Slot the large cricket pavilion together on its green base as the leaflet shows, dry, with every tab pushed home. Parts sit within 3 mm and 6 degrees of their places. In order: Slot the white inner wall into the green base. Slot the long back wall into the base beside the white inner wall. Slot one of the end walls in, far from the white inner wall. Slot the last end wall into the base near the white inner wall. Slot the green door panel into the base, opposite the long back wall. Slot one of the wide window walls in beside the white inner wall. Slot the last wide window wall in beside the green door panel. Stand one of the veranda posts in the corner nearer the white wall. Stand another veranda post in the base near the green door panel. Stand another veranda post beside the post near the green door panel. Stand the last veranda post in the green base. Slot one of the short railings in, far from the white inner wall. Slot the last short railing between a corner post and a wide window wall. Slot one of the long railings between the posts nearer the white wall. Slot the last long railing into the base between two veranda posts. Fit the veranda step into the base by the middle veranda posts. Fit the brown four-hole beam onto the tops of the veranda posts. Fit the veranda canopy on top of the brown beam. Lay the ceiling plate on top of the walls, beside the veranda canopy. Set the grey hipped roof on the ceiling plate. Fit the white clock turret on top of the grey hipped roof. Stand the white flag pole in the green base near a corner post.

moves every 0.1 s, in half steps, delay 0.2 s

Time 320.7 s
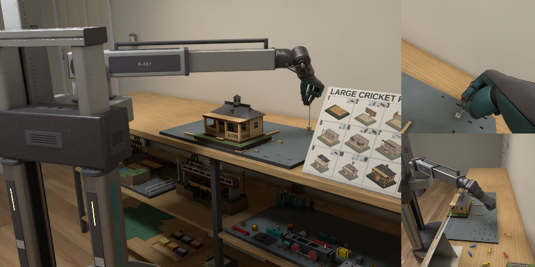C516 R605602704487598516580500560000t515542622i523555621m507554623r492528568l484530559e566552676

R470498481500536500500
R468498482500538500500
R468496482499538502500i500498500r500500499
R470496484499536502500l501500502
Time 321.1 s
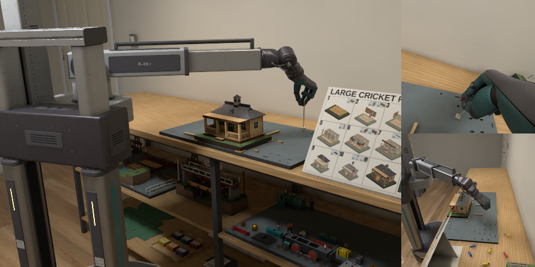C516 R599601700492598520593500537000t515542622i524555621m507554623r492529567l483531559e553552676

R472496485500536500500
R470498484500536500500
R470498481498536499500
R471496482497538500500
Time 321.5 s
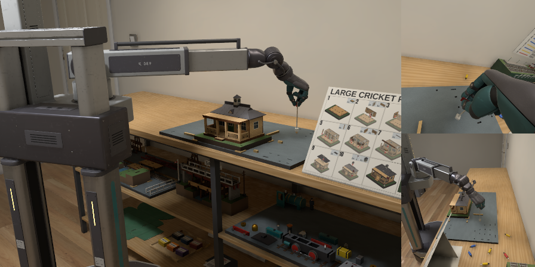C516 R592600696498598522600501509000t515542622i524555621m507554623r492529567l483531560e541551677

R470496484499538502500
R470498484500536500500
R470498484500536500500
R471496482499538502500
